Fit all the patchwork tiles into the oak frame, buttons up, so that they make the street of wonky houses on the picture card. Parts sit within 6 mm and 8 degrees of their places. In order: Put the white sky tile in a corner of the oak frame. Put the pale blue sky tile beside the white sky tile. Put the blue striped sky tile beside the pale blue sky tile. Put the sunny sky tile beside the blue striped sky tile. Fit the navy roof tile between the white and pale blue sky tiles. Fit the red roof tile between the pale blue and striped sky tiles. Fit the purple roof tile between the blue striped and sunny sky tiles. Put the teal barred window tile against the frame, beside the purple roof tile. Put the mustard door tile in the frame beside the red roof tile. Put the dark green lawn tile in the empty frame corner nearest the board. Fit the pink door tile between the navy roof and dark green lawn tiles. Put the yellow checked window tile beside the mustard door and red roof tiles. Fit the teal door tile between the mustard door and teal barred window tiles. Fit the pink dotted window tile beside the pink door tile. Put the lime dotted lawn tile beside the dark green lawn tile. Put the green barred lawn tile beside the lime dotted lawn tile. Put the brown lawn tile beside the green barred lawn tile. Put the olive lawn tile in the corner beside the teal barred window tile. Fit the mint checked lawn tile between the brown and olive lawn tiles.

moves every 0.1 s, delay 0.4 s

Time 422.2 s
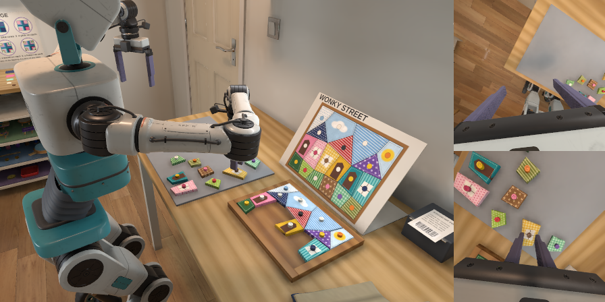C531 R506660481501600496548503588030e509590408 L412602550502600502590499457128e345564575

R500502500
R500501500
hold
hold
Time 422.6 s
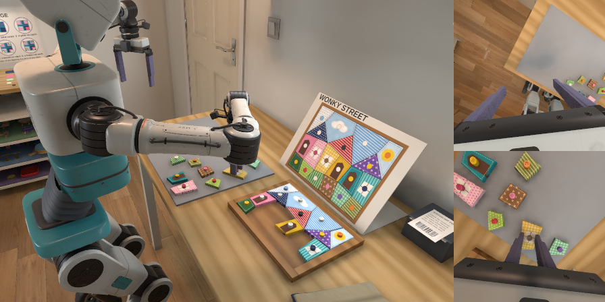C531 R506663481501600497548502588030e509591407 L412602550502600502590499457128e345564575

R500500500500500500470
hold
hold
hold
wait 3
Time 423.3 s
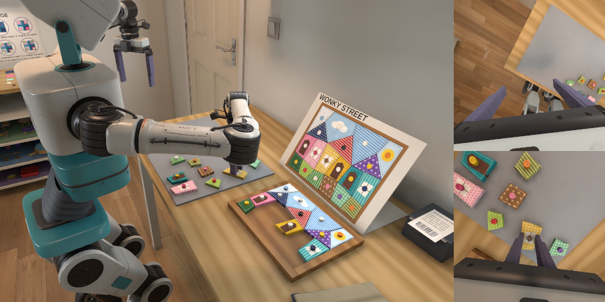C531 R506663481501600497548502588013e509591407 L412602550502600502590499457128e345564575

hold
R500493500
R500485500
R501481500500502500500
R501481498500504500500
R502484494500508500500
R504488491500512500500
